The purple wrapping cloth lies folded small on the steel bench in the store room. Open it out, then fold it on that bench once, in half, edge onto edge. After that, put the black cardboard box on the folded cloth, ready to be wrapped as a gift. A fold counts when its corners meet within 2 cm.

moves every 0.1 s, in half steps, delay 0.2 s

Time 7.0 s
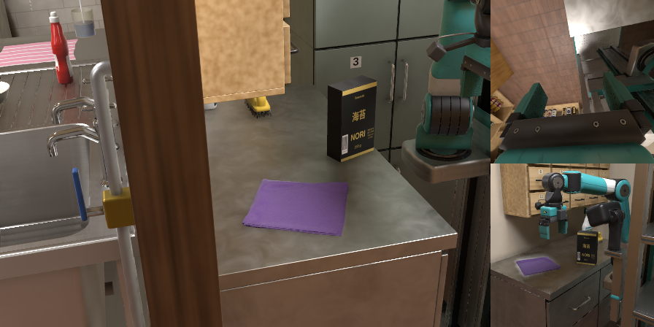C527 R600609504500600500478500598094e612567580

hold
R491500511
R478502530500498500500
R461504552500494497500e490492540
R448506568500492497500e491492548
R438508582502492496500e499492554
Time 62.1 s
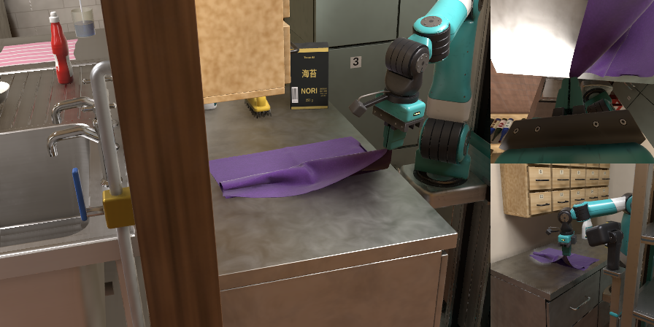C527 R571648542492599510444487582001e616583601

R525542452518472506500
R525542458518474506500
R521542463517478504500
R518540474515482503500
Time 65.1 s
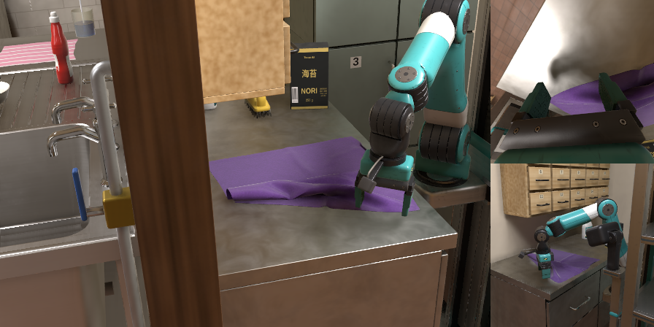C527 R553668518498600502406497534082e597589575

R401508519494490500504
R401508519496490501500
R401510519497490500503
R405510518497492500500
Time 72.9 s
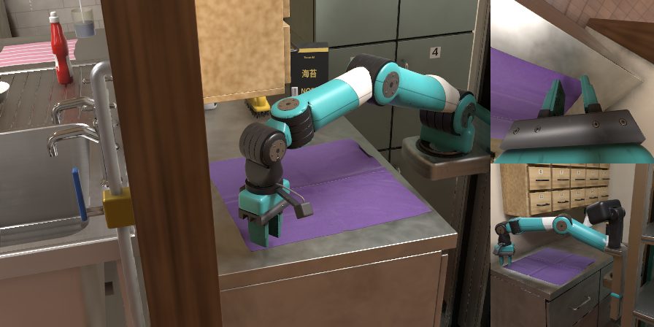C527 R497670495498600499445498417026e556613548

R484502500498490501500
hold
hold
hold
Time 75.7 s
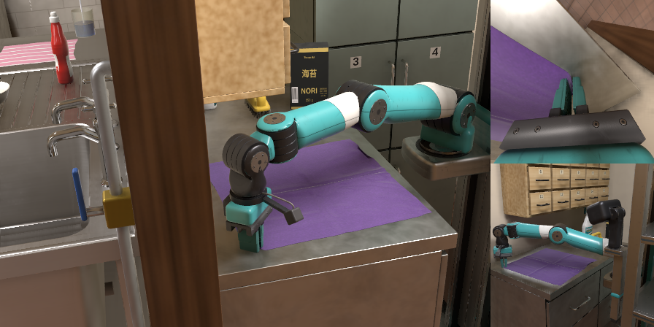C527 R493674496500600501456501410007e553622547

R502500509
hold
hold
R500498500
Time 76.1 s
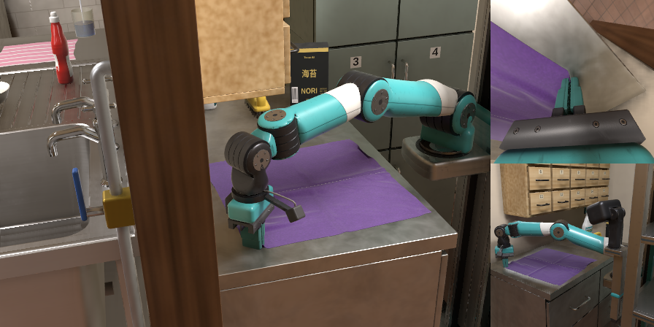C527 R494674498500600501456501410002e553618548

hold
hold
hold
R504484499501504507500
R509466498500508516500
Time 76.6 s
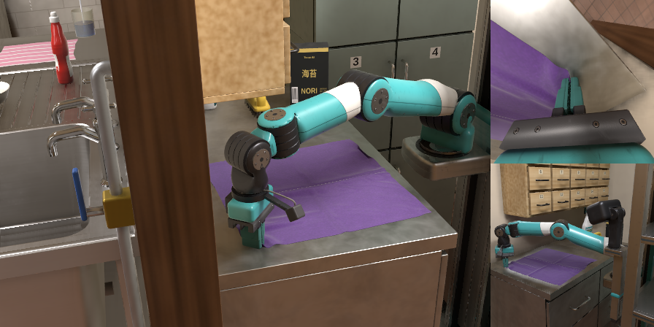C527 R494674498500600501455501411002e553618548

R520442499500516521500
R530430504498522523500
R541420507496528520500
R547416512493534514500
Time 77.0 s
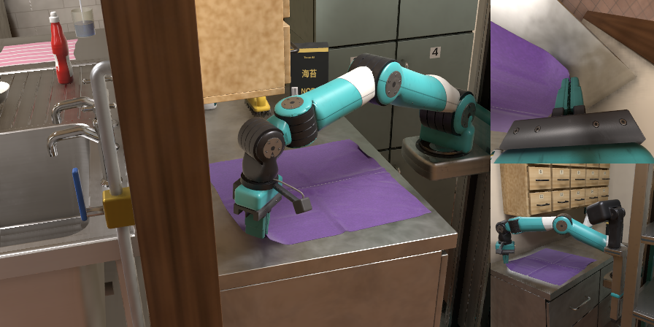C527 R498663498487599500447493416002e562605548

R554418514491536508500
R560424515488534505500
R565436518487534500500
R572444520486534499500
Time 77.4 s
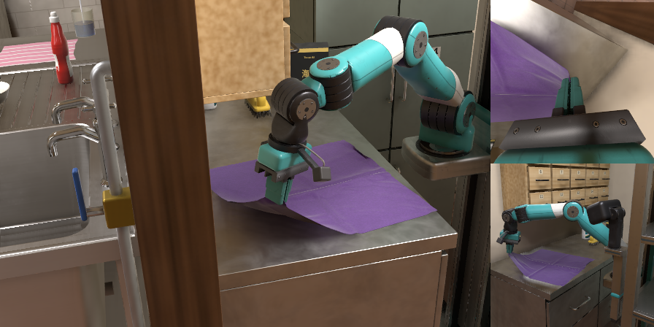C527 R509646501479598498428483432002e575588555

R576452521486534499500
R583458523487534498500
R586472524489534496500
R590482528490536495500
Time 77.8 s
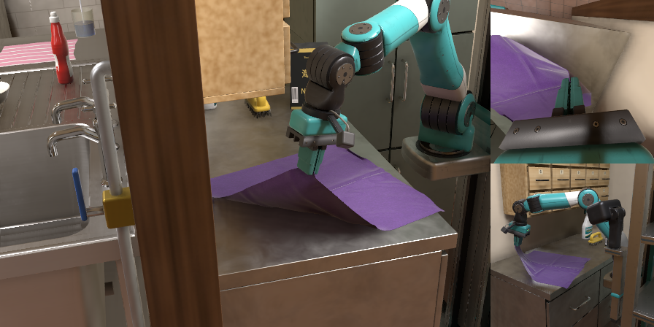C527 R525636505478597493414478455002e588575565

R593494528492536497500
R590506528496536498500
R586518526500538500500
R584528528501538502500
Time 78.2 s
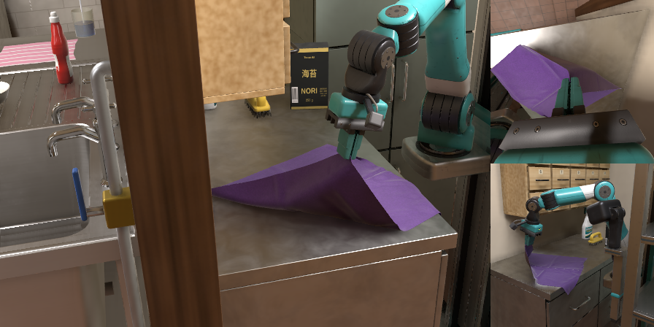C527 R544634511478597493405477480002e600568576

R579538524503536503500
R575544523504536505500
R571552521508536506500
R564556519511534507500
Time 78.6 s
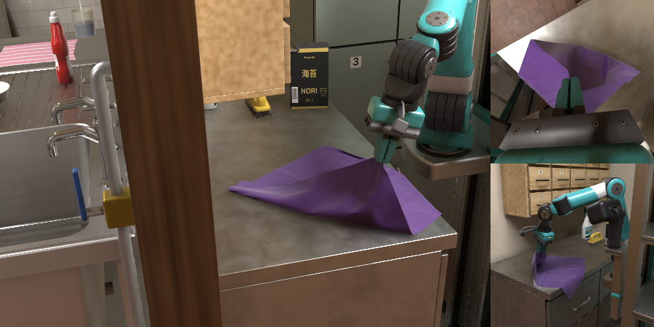C527 R563643517474596502404474510002e607566580

R554560517511532507500
R546562516509530508500
R537562513509526508500
R529562509508522509500
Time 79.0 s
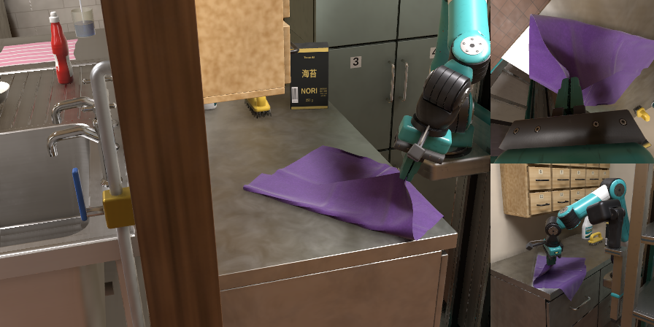C527 R573655520471594515409468527002e610567574

R523558509507520508500
R519548507505516506500
R511526504503508503500
hold
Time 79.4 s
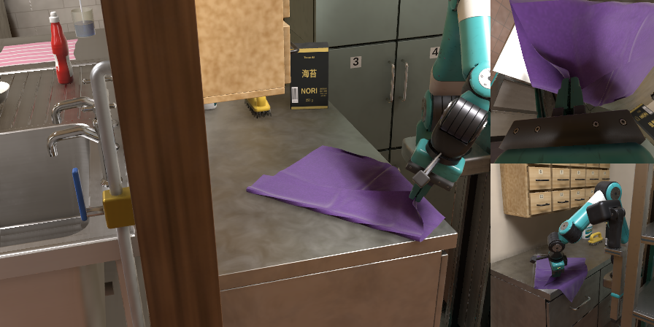C527 R579667522468591525417460539002e611571565

hold
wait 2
R500502500502496499500
R502504499502490499500
R504506499503488497500
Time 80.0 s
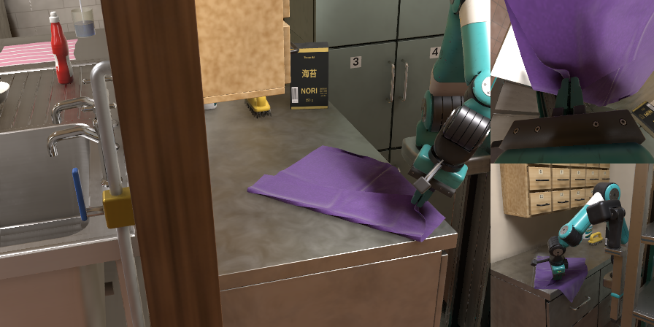C527 R579668523468591525416461538002e611571564

R506506500502488496500
R504506499502488496500
R503504500500486497500
R504504499502486499500
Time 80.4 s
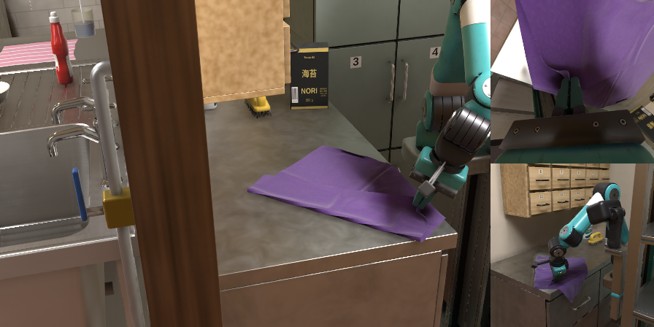C527 R580669522468592523413462531002e612571564

R504504499503488497500
R504506499502488496500
R503506500502486496500
R503504500502486496500
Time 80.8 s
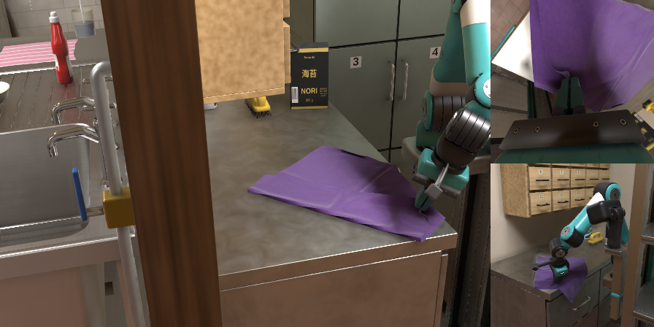C527 R581670522468592522410463522002e612571564

R503504500502490499500
R503502500502494499500
hold
hold
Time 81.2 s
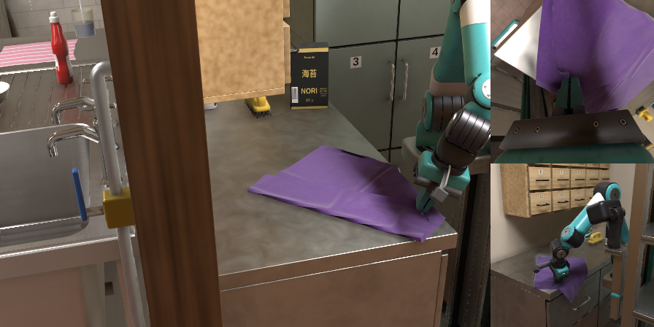C527 R582671522468593520407465513002e612571565

hold
R494498500500500500512
R490494501500500500518
R491494502
R500494503
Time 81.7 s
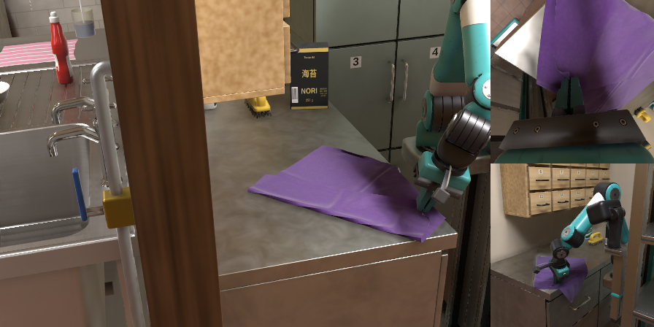C527 R581671522468593520407465513018e612571565

R517494504496500495500
R532492507492500488507
R529484507488504484500
R516478507486508480510
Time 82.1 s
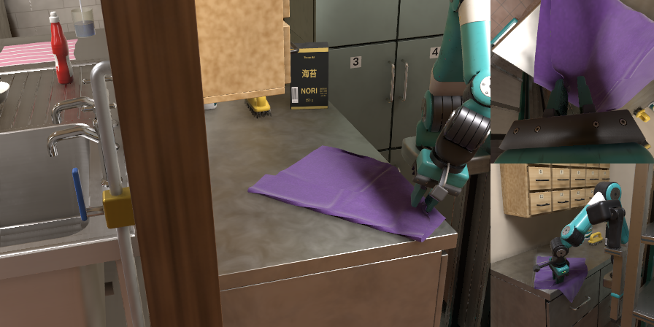C527 R584669523472594517406469513027e612569568

R501472507483512477500
R487470509482516476516
R458480515484518482500
R429494521490520488516
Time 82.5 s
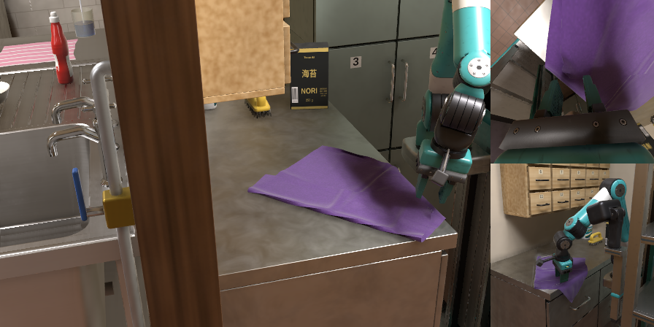C527 R584664525488599508404486524053e610566579

R409504523493522492500
R400508525495522494516
R400510525495522494500
R400512525495522494509
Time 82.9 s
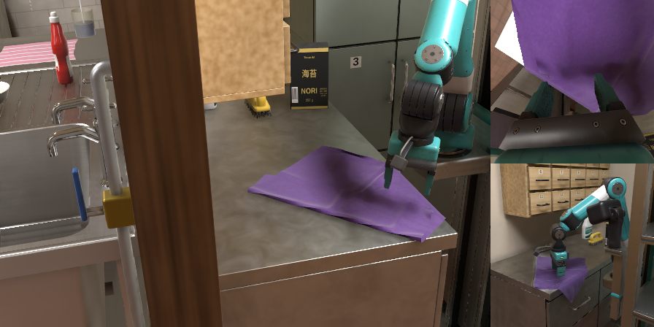C527 R567663529496600503408495539085e603566580

R403518522496520495500
R408528521497518497500
R432532513500514500500
R454528508501510502500
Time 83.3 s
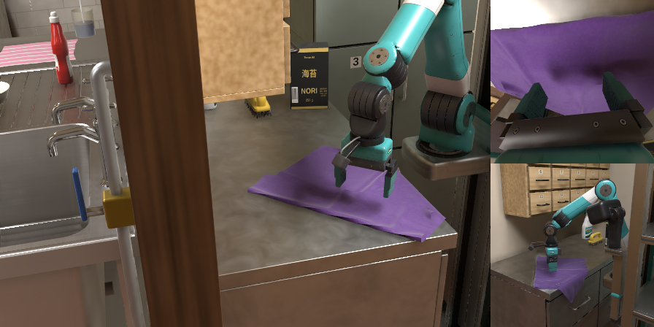C527 R548667534500600500414500552094e591570577

R476518502
hold
R500500500498500501500
hold
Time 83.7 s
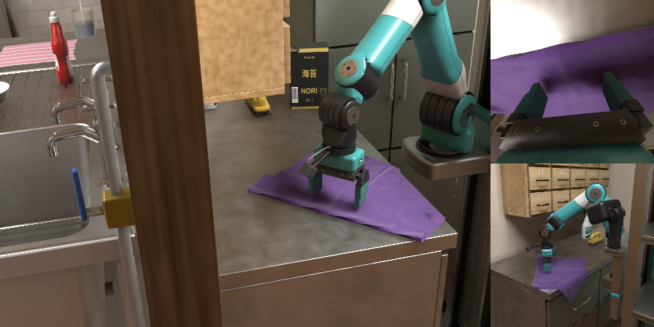C527 R540672536500600500417500556094e586572575

hold
hold
R500504500
R500506500
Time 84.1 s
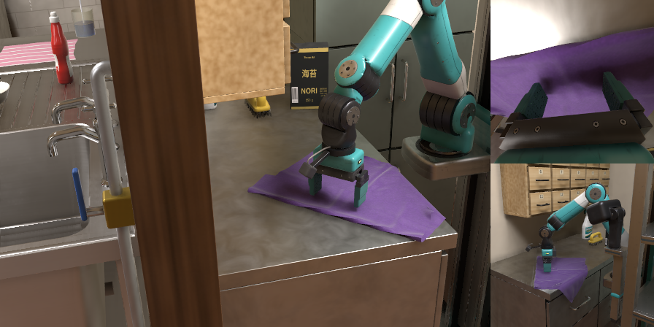C527 R540672536500600500417500556094e586572575

R500508500
R502506499
R502506499
R500506500
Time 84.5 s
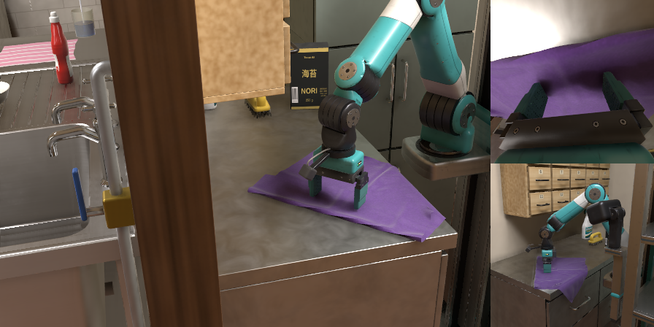C527 R540673536500600500417500556094e585573575

R500508500502500499500
R500506500
R500500500500500500500
hold
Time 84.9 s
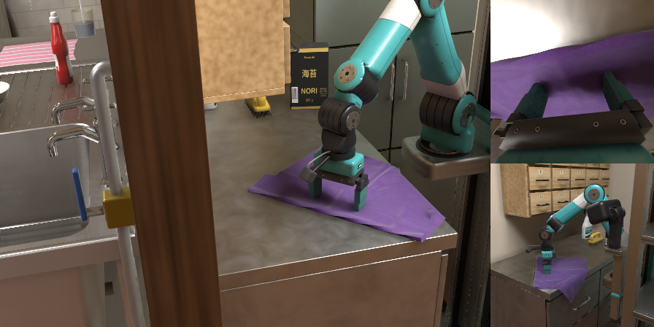C527 R540674536500600500417500556094e584573574

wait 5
R500502500
hold
hold
R498504501
R484504506500506500500
R467504510500512500500
R455504515500516500500
R451504516500518500500
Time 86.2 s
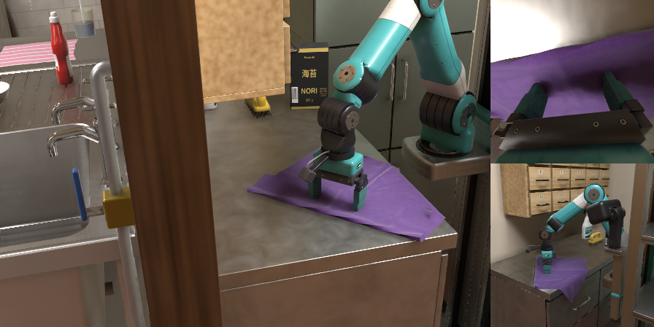C527 R536674537500600500420500560094e583574574

R450504519500520500500
R450504519500520500500
R453504522500520500500
R454504523500520500500
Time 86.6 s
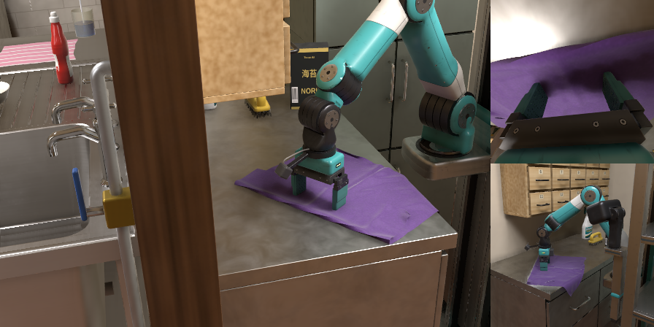C527 R528674540500600500428500569094e577576575

R456504525500520500500
R458504528500520500500
R458504531500520500500
R459504532500520500500
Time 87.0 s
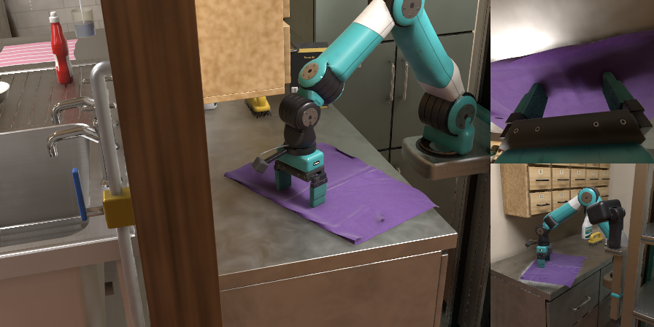C527 R517674545500600500440500580094e572578577

R461504531500520500500
R467504529500518500500
R479504518500512500500
R491504508
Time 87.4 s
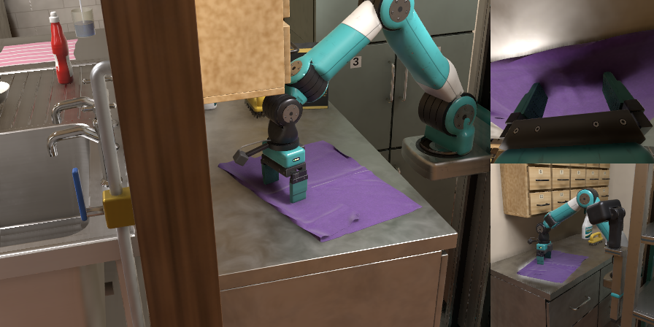C527 R509674552500600500451500587094e568580579

hold
hold
R507496508500510500490
R512490514500520500490
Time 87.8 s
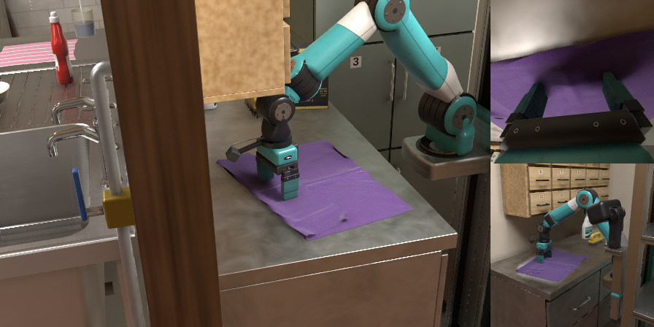C527 R508674552500600500453500588094e567580579

R512488516500528500490
R509492516502534499469
R507492515500538500500
R507492515500538500476
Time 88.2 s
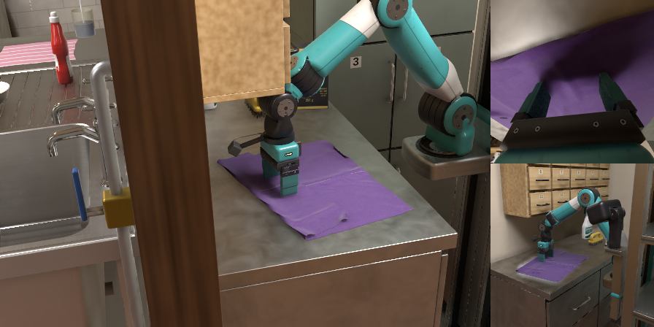C527 R510672555500600500468500595072e570578581

R507494515500538500500
R506496516500540500492
R505496515500538500500
R502496514500538500500
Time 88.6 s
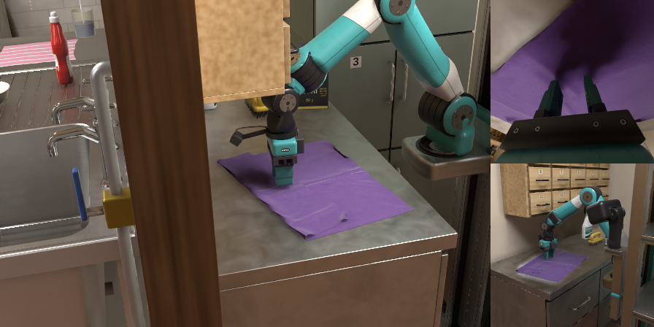C527 R512671558500600500496500600030e572577583

R498500513500538500500
R495502512500538500500
R495504512500538500500
R495502512500538500497
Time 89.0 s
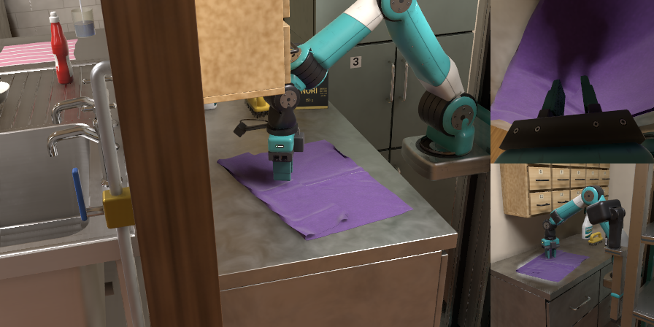C527 R512671561500600500524500597030e572576584

R495502512500538500500
R493502511500538500500
R493504511500538500500
R493504514500538500500
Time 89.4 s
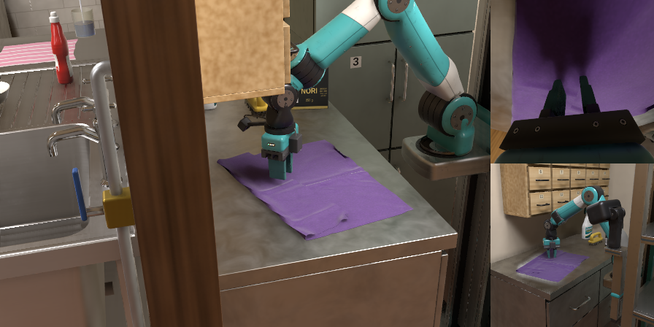C527 R511671564500600500550500586027e571577585

R493502514500538500500
R495502512500536500500
R497502508500530500500
R497502505500522500500
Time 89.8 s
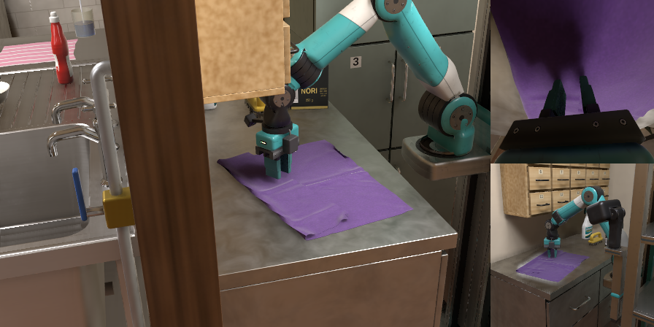C527 R509672567500600500575500566027e570577586

R498500504500512500500
hold
hold
hold
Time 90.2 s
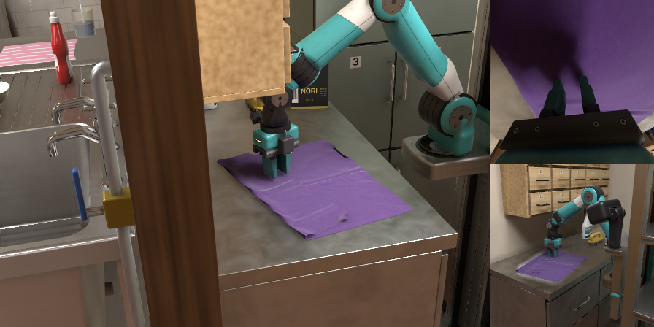C527 R509672568500600500581500558027e570577587

R500502500
R503504500
R503506500
R503506500
R503508500
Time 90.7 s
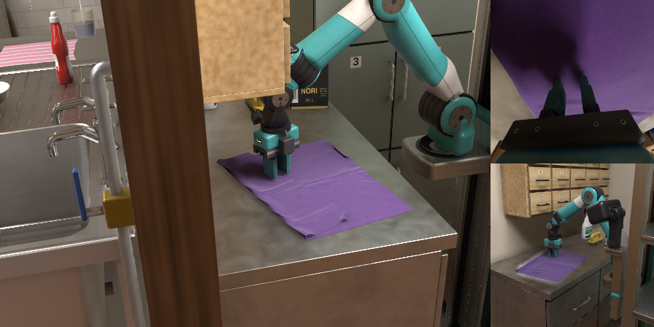C527 R509673568500600500581500558027e570577587

R504508502
R503508503
R500500500
hold
